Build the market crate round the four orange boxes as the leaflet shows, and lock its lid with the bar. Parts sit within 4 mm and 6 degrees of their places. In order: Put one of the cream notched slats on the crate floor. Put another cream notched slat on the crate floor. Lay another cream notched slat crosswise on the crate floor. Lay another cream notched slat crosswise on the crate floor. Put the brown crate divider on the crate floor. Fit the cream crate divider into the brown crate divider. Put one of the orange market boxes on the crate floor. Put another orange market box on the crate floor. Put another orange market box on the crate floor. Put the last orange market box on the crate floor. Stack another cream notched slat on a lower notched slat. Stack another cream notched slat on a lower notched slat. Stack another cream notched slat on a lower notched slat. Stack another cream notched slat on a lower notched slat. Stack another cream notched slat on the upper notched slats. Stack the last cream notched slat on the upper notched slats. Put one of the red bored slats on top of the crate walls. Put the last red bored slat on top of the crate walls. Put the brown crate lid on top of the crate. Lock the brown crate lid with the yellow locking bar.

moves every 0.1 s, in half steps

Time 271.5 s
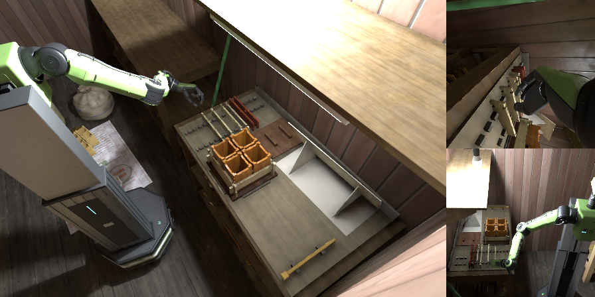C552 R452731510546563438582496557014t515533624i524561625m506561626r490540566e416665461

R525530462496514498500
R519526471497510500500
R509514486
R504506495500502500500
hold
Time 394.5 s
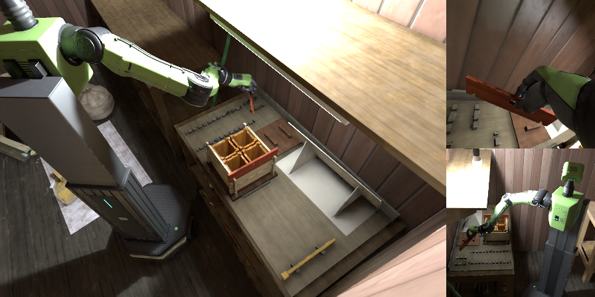C552 R520701496537592510593463496005t515537624i523556625m506557625r490538558e470636425

R504448478501536487500
R504448478502534486500
R505448476502532486500
R505452479501528487500
R503460480502524489500
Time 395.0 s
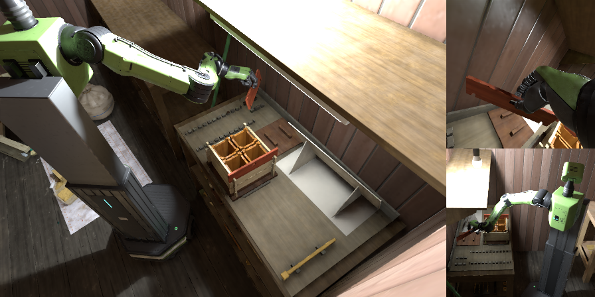C552 R521688490549587499583453469005t515537624i523556625m506557625r490538558e471635428

R502470486501518492500
R501482492501510494500
hold
hold
hold
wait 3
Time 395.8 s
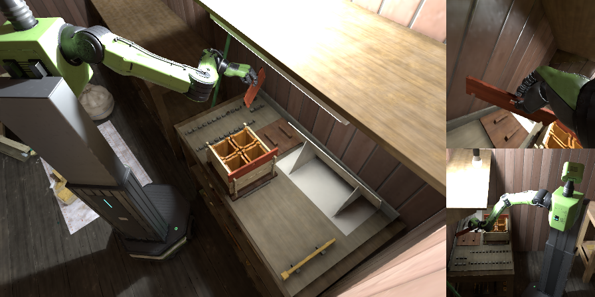C552 R522684488552585495578450462005t515537624i523556625m506557625r490538558e471635429

B497500497
B488500491
B475500482
B461501473
R499496486 B450502465
